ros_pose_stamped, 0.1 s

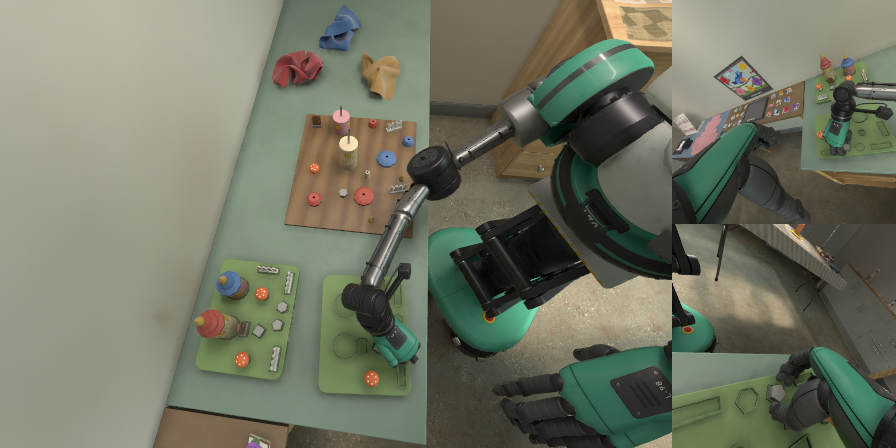R 540 52 39, 0 -1 -100, -38 92 -1, 30, tips 15 25 124, 24 69 126, 6 71 126, -10 41 63, -22 40 57. L 439 153 361, 0 0 -100, -100 0 0, 96, tips 15 12 123, 21 -106 124, 4 -106 125, -13 -107 122, -28 -104 102. Base. Camera 655 30 797, -12 -37 -92, -92 39 -3
right_pose: {position: {x: 0.5398, y: 0.0519, z: 0.0393}, orientation: {x: -0.194, y: 0.981, z: -0.004, w: 0.001}}
right_gripper: {position: 0.0298}
right_thumb: {thumb_x: 0.0151, thumb_y: 0.0250, thumb_z: 0.1245}
right_index: {index_x: 0.0240, index_y: 0.0690, index_z: 0.1258}
right_middle: {middle_x: 0.0060, middle_y: 0.0705, middle_z: 0.1257}
right_ring: {ring_x: -0.0102, ring_y: 0.0412, ring_z: 0.0633}
right_little: {little_x: -0.0218, little_y: 0.0399, little_z: 0.0567}
left_pose: {position: {x: 0.4386, y: 0.1527, z: 0.3609}, orientation: {x: 0.707, y: -0.707, z: 0.000, w: 0.000}}
left_gripper: {position: 0.0960}
left_thumb: {thumb_x: 0.0151, thumb_y: 0.0120, thumb_z: 0.1231}
left_index: {index_x: 0.0211, index_y: -0.1057, index_z: 0.1242}
left_middle: {middle_x: 0.0040, middle_y: -0.1062, middle_z: 0.1253}
left_ring: {ring_x: -0.0125, ring_y: -0.1069, ring_z: 0.1215}
left_little: {little_x: -0.0281, little_y: -0.1044, little_z: 0.1022}
base: {forward: 0.0000, left: 0.0000, turn_left: 0.000}

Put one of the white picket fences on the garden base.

right_pose: {position: {x: 0.5385, y: 0.0492, z: 0.0559}, orientation: {x: -0.194, y: 0.981, z: -0.004, w: 0.002}}
right_gripper: {position: 0.0222}
right_thumb: {thumb_x: 0.0151, thumb_y: 0.0300, thumb_z: 0.1245}
right_index: {index_x: 0.0240, index_y: 0.0630, index_z: 0.1258}
right_middle: {middle_x: 0.0060, middle_y: 0.0655, middle_z: 0.1257}
right_ring: {ring_x: -0.0102, ring_y: 0.0402, ring_z: 0.0663}
right_little: {little_x: -0.0208, little_y: 0.0389, little_z: 0.0597}
left_pose: {position: {x: 0.4385, y: 0.1527, z: 0.3610}, orientation: {x: 0.707, y: -0.707, z: 0.000, w: 0.000}}
